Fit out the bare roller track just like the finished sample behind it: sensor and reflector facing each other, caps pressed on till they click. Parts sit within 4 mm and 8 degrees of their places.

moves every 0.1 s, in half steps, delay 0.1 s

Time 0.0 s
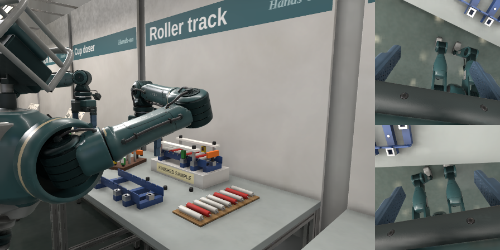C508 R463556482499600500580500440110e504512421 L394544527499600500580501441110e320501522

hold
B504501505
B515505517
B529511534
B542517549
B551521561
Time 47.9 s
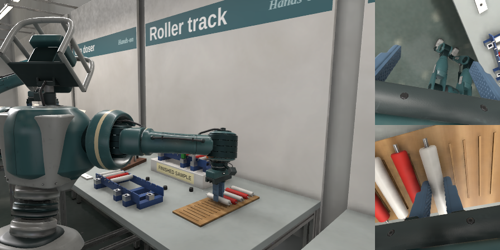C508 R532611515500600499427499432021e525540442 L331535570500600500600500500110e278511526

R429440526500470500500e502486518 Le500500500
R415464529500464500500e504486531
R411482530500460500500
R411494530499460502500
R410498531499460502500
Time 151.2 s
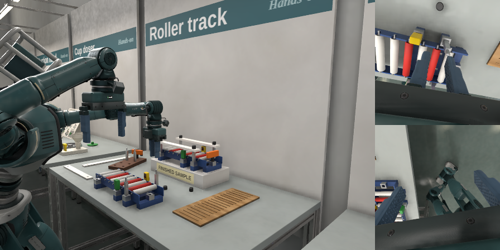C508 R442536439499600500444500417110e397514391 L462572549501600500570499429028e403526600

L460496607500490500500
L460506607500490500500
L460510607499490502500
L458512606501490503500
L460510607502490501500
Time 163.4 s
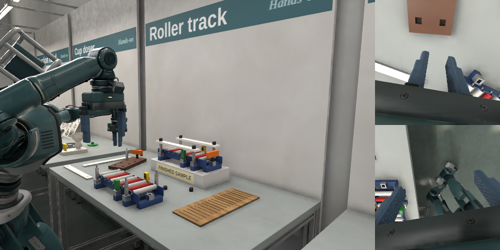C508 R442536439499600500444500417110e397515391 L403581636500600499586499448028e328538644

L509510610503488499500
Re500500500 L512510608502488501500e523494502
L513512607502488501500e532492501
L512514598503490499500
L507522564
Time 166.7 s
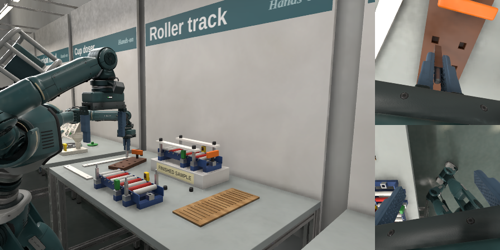C508 R442536439499600500444500417110e397515391 L407593667501600500591499458011e335539644

L523480387499516502500
L525486384497516501500
Re500500500 L523490383498516499500e520490499
L521490382498516499500
L523488383500516500500
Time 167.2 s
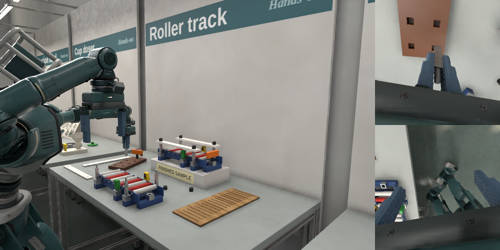C508 R442536439499600500444500417110e397515391 L412586639500600500584500446011e336537644

L524490381499518502500
L523490383497518501500
L522488385498516499500
L522488385498516499500
L523494387498516499500e576484478
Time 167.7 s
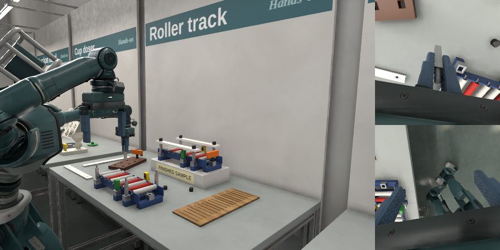C508 R442536439499600500444500417110e397515391 L417583609500600500575500434011e350535642

L520518403500514500500e567492479
L517540423500510500500
L509548457498506499500
L504544484
L500526500
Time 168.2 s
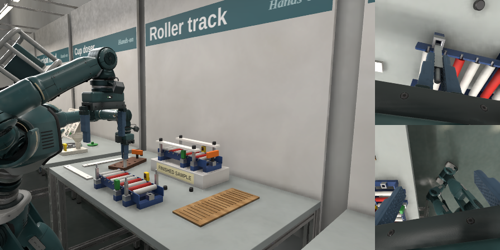C508 R442536439499600500444500417110e397515391 L421589587500600500568500427011e365535637

L499510502
hold
hold
L500502500
L500506500502500501500
L500508500
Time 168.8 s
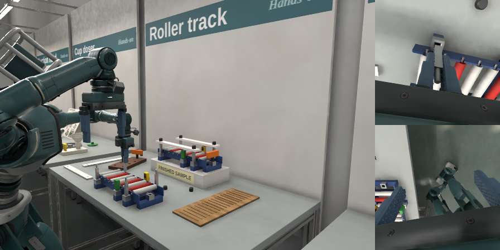C508 R442536439499600500444500417110e397515391 L421592586501600499568499427011e365537638

L500510500
L500510500
L500512500
L500512500
L500512500
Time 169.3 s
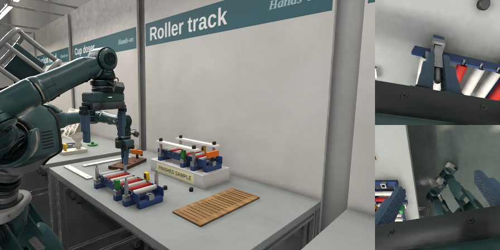C508 R442536439499600500444500417110e397515391 L421595586500600500568500427011e365538637

L500510500
L500510500
L500510500
L500510500
L500510500
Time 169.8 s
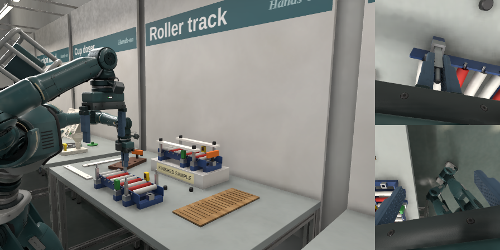C508 R442536439499600500444500417110e397515391 L421598586500600500568500427011e366539637

L498510499
L500508500
L500504500
hold
hold
L500500500
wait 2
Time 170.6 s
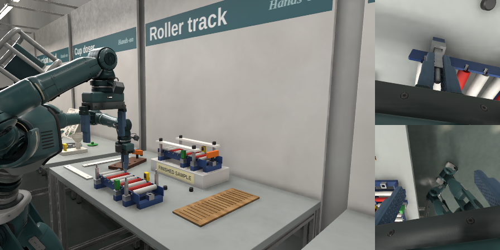C508 R442536439499600500444500417110e397515391 L421599586500600500568500427011e366540637

hold
L500500500500500500510
L500500500500500500509
hold
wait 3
L500484500
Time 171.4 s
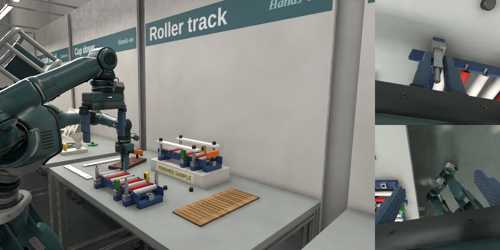C508 R442536439499600500444500417110e397515391 L421599586500600500568500427020e366540637

L500462500
L502430501
L501408503500498500500
L501406520500490500500
L499422538500478500510
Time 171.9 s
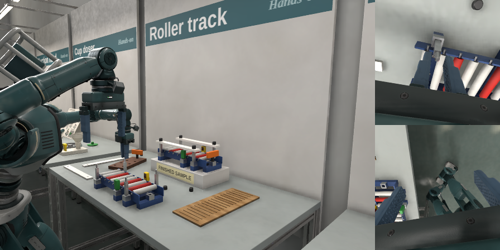C508 R442536439499600500444500417110e397515391 L422582588501600500570500428020e365534638

L499456555500468500500
L499488563500462500500
L499506568500460500500
L497510567500460500500
L497512567500462500500e467502509
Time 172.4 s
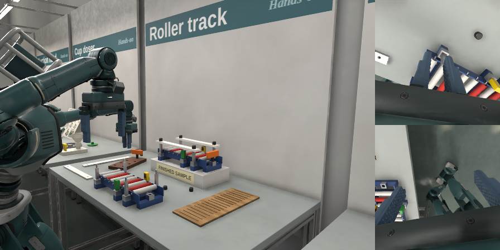C508 R442536439499600500444500417110e397515391 L421577602501600500587499452024e358533640

L498512570500462500500e465500509
L498512570500460500500
L499512568500460500500
L497510567500460500500
L497510567500460500500
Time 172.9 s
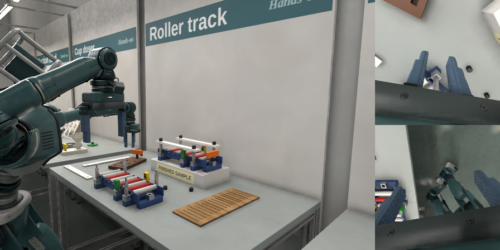C508 R442536439499600500444500417110e397515391 L421580620501600499599499485030e350534642

L499510568502460501500
L499512568502462501500
L497512567500462500500
L497512569501460498500
L499510568501460498500
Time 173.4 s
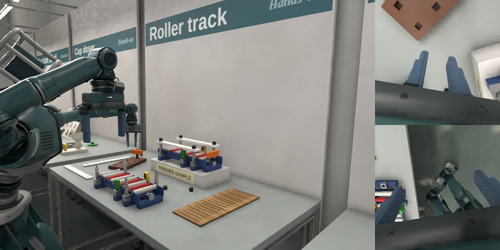C508 R442536439499600500444500417110e397515391 L421583639501600499597499524030e345536643

L499510568502460501500
L497510567502462501500
L497512567500462500500
L497512567500460500500
L497510567500460500500e511494498
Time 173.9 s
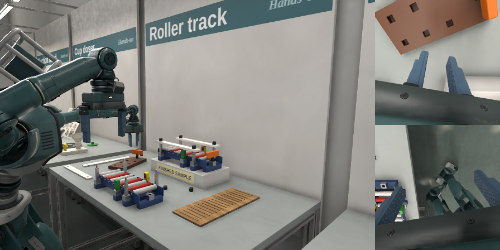C508 R442536439499600500444500417110e397515391 L421585655501600499584500554030e346537643

L497510567502460501500
L497510567503462499500
L498512565502462501500
L499510568500460500500
L498512565500462500500
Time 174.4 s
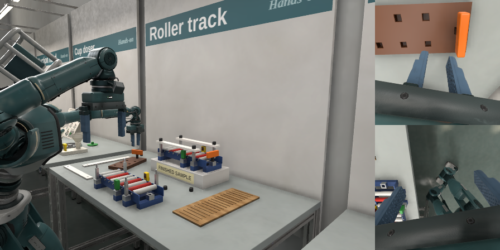C508 R442536439499600500444500417110e397515391 L421588673500600499560500580030e350537642

L498516559503466499500
L498522540503476499500
L499526521502488501500
L499518508500496500500
hold
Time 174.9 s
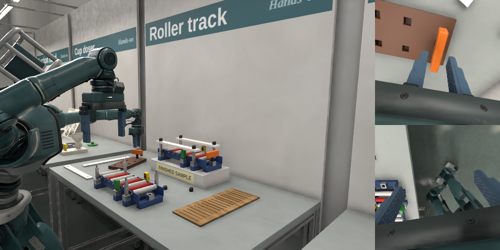C508 R442536439499600500444500417110e397515391 L420594684501600500541500591030e358538640

hold
hold
L503520499502500501500
L503542499
L503552499
L502546501
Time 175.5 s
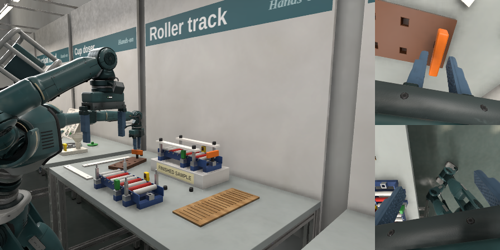C508 R442536439499600500444500417110e397515391 L421598683501600500541500591030e359540640

L500530500
hold
hold
L500498500500500500470
hold
